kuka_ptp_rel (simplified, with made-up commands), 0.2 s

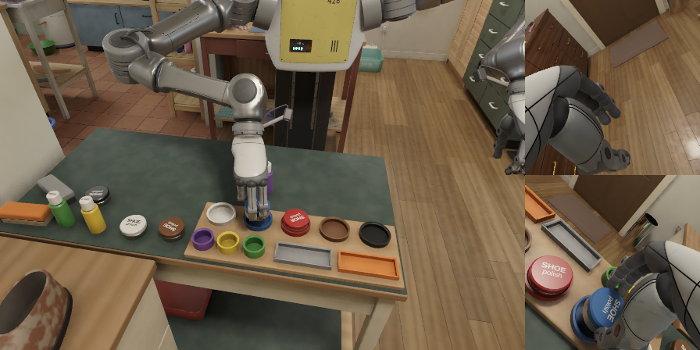R joints 63 56 -74 118 37 -72 81, 660 -161 865, 3 0 -100, 100 5 3, 49, tips 13 18 134, 26 84 135, 7 83 136, -11 47 61. L joints 98 96 -122 131 41 -43 85, 565 401 922, 0 0 -100, -100 -9 0, 42, tips 14 -21 135, 25 -80 135, 7 -80 135, -12 -81 131. Torso joints 650. Base. Camera 1193 -137 1376, -78 -2 -63, -2 100 0

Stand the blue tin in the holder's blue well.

R: PTP_REL {A1 -0.19, A2 -0.15, A3 -0.27, A4 -0.16, A5 -0.39, A6 0.19, A7 0.19}
R: GRIP(33.5)
L: PTP_REL {A1 0.23, A2 0.06, A3 0.03, A4 0.05, A5 0.33, A6 -0.11, A7 -0.23}
L: GRIP(42.6)
SET_torso({t1 -1.4})
